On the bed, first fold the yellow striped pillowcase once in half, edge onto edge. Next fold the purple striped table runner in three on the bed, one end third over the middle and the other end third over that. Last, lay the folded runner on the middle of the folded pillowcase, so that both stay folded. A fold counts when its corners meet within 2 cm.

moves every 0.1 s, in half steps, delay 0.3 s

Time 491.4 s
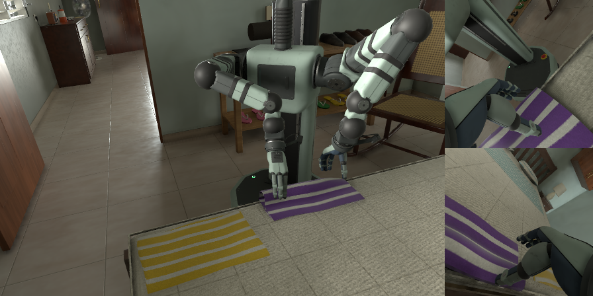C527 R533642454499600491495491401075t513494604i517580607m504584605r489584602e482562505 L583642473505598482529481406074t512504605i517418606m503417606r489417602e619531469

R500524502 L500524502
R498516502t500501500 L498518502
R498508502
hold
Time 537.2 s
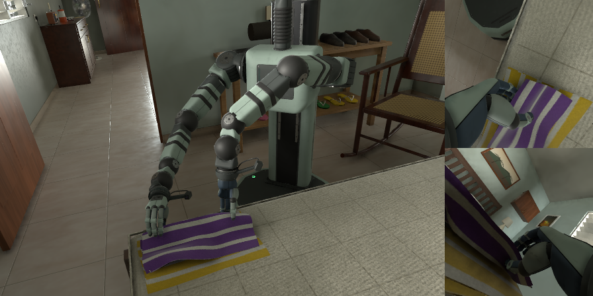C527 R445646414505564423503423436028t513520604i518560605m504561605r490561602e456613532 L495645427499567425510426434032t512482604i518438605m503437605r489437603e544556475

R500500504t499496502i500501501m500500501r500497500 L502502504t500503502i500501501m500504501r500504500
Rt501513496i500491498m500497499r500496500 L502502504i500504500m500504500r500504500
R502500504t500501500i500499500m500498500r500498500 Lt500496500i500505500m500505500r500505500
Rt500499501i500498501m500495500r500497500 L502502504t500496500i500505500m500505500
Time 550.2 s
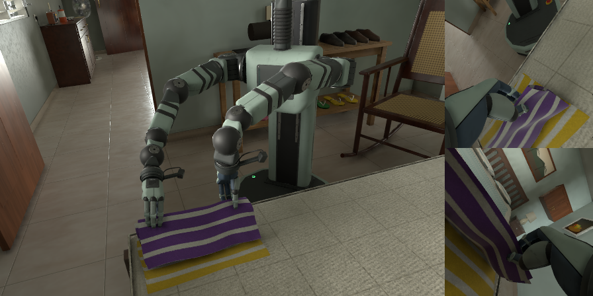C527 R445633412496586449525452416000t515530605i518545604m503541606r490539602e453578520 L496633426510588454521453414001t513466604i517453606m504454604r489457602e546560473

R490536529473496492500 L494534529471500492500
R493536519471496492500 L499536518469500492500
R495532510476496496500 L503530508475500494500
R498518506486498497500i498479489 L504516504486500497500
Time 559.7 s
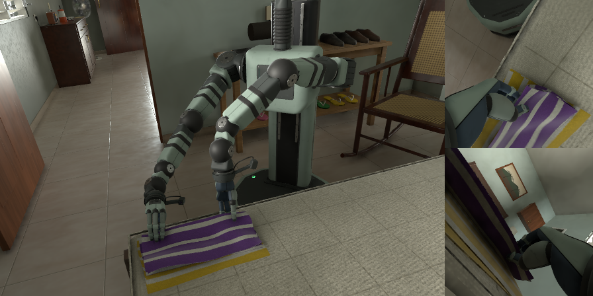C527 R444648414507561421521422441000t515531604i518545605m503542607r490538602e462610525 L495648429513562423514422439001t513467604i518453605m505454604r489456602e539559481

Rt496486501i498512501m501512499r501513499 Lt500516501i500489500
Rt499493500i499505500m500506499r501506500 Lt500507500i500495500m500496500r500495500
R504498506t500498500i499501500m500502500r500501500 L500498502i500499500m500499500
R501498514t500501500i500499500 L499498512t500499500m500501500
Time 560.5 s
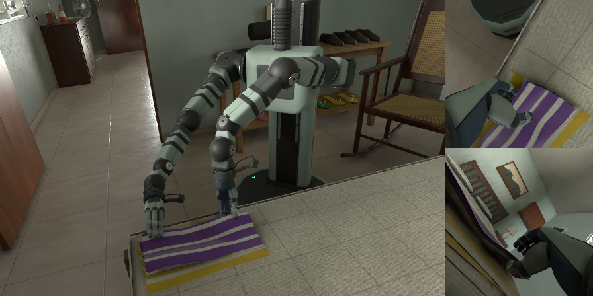C527 R444647415506563423520423439028t512519604i517559605m503559605r490560602e458611528 L496647430513564424515423438028t513481604i518441605m503441605r489441602e539558481

R490482545500500498500t500498500i500502500m500502500r500502500 L489484543t500502500i500498500m500498500r500498500e502496500
R497466536508506493500t500496500i500504500m500504500r500504500 L499468538506506504500t500504500i500496500m500495500r500496500
R504450528517512489500t500498500i500502500m500502500r500502500 L507450532513514507500t500501500i500499500m500498500r500498500
R512436527521514488500t500496500i500504500m500504500r500504500e463474543 L514438529517516509500t500504500i500497500m500496500r500496500
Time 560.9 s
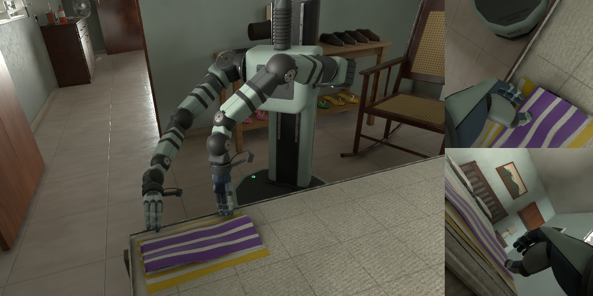C527 R441647424506563423520423439026t512520604i518559605m504559605r489559602e450612539 L493647438513564424515423438026t513480604i518441605m504442605r489441602e538556483

R518430529523516490500t500499500i500501500m500501500r500501500e467470539 L520434530519514509500t500501500i500499500m500499500r500499500
R526426530524516494500t500495500i500504500m500505500r500504500e470464530 L527428532521510506500t500505500i500495500m500496500r500496500
R535420531524514496500t500499500i500501500m500501500r500501500e473458518 L531424532520508502500t500501500i500499500m500499500r500499500
R543418533524514498500t500496500i500504500m500504500r500504500e478456506 L535420533522506502500t500504500i500496500m500496500r500496500
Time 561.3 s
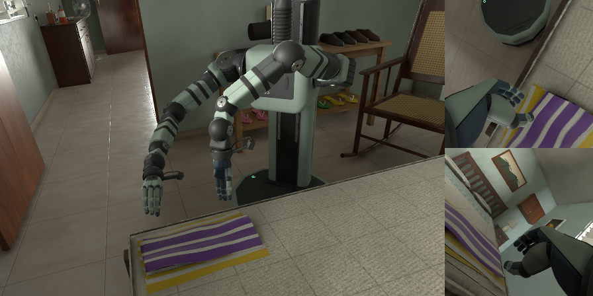C527 R441637431505570429510429430032t512517604i518562605m504562605r489563602e441609551 L493637446504570428513429431032t512483604i518439605m503438606r489438602e544545480

R541422531522514500500t500494500i500506500m500506500r500506500 L535424533522504502500t500506500i500494500m500494500r500494500
R526452518512508501500 L524452520514502501500
R509482507
R500500502502500500500
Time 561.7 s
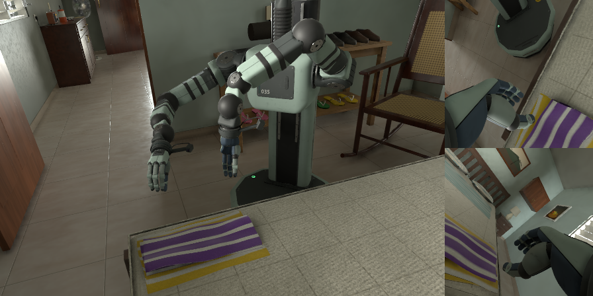C527 R447624437501580441500441420038t512514604i518565605m504565606r489565602e435600556 L498624452497578438510439422038t512486604i518435605m503435606r489435602e557532478

hold
L504498500
hold
hold
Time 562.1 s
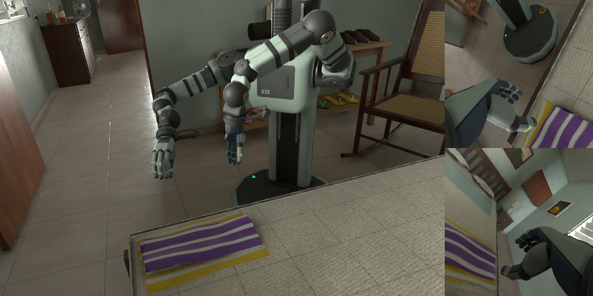C527 R450616441498585447496447415050t512508604i518570605m503571606r489571602e434596555 L501616456496583445509445417049t512491604i518430605m503430606r489429602e561528478

R502498500
L502500500
hold
hold
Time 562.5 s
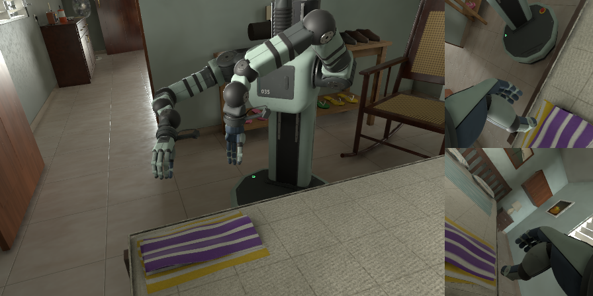C527 R451616441498585447496447415050t512508604i518570605m503571606r489571602e434596555 L502616456496583445509445417049t512491604i518430605m503430606r489429602e561528478

hold
hold
hold
hold
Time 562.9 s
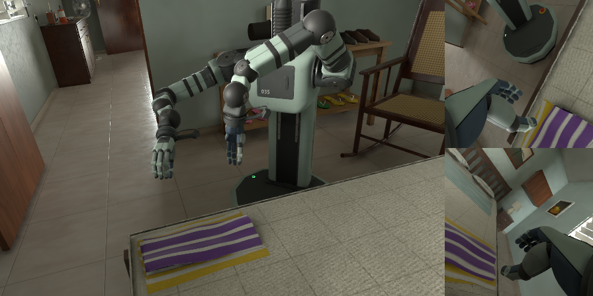C527 R451615441498585447496447415050t512508604i518570605m503571606r489571602e434596555 L502616456496583445509445417049t512491604i518430605m503430606r489429602e561528478

hold
hold
hold
hold
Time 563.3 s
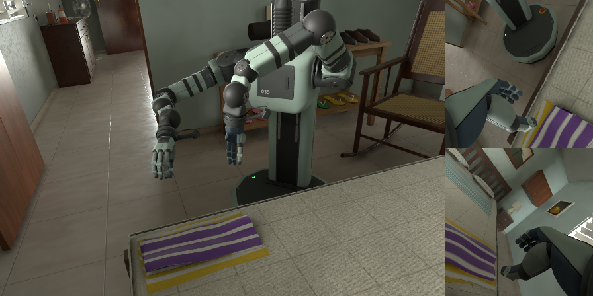C527 R451615441498585447496447415050t512508604i518570605m503571605r489571602e434596555 L502616456496583445509445417049t512491604i518430605m503430606r489429602e561528478

done
